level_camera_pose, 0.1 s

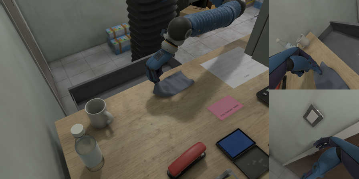R -611 261 1112, 0 100 0, -87 0 -49, 116, tips 15 -27 139, 23 111 142, 6 111 142, -11 112 137. L 43 560 610, 2 100 0, 87 -1 48, 0, tips 16 -30 144, 16 -46 143, 7 -36 72, -9 -36 58. Camera 777, -6 71 71, 100 9 0
R347565528500600500413500451116t500500500i500500500m500500500r500500500 L511640402502600500587499548000t500500500i500500500m500500500r500500500

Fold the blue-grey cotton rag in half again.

L517635406501600500587499548000t499486499i501514493m501500497r500501500
